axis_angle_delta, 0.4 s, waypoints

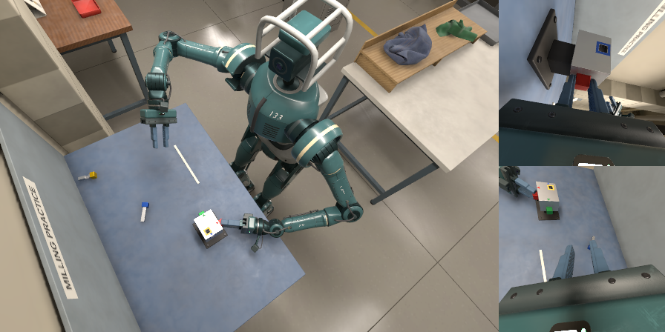R 473 -128 281, 44 62 -65, 87 -12 47, 28. L 427 194 73, 75 -66 0, 0 0 100, 23. Base. Camera 568 388 1092, -33 -29 -90, -79 61 9

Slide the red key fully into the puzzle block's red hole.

right position: 0.0 0.0 0.0
left position: 0.2 -0.1 0.0; gripper: 3.8
base: 0.0 0.0 0.0
